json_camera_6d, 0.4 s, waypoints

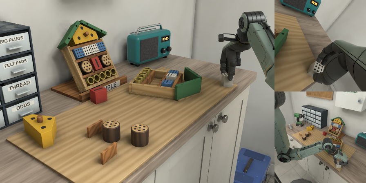R 373 -74 1187, 0 92 40, 1 -40 92, 35, tips 19 26 149, 31 80 150, 8 81 150, -13 48 80. Base. Camera 469, 0 -92 -40
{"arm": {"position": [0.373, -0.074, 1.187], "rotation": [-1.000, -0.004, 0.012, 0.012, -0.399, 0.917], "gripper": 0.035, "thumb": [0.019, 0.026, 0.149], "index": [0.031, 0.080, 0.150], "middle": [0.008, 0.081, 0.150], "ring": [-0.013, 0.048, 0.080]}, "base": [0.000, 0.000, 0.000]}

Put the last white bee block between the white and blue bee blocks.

{"arm": {"position": [0.373, -0.074, 1.187], "rotation": [-1.000, -0.004, 0.011, 0.012, -0.399, 0.917], "gripper": 0.018, "thumb": [0.022, 0.053, 0.142], "index": [0.029, 0.067, 0.147], "middle": [0.007, 0.071, 0.146], "ring": [-0.013, 0.048, 0.074]}, "base": [0.000, 0.000, 0.000]}
